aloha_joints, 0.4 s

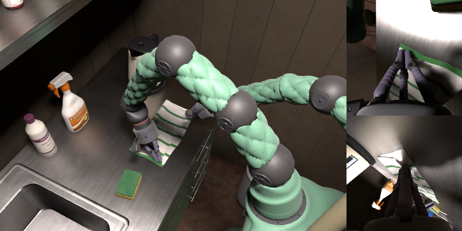R joints -62 68 23 63 51 10 15, 299 526 932, 4 66 -75, -4 -75 -66, 4. L joints 80 22 9 101 -12 60 -34, 59 544 930, -21 -50 -84, -63 72 -27, 4. Torso joints 290. Camera -424 252 1857, 58 28 -77, 44 -90 0
[1.404, 0.392, 0.158, 1.771, -0.209, 1.052, -0.596, 0.04, -1.079, 1.185, 0.407, 1.091, 0.895, 0.178, 0.263, 0.04, 0.290]

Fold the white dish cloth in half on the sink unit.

[1.405, 0.390, 0.160, 1.776, -0.214, 1.048, -0.597, 0.18, -1.079, 1.173, 0.425, 1.089, 0.910, 0.172, 0.249, 0.18, 0.290]
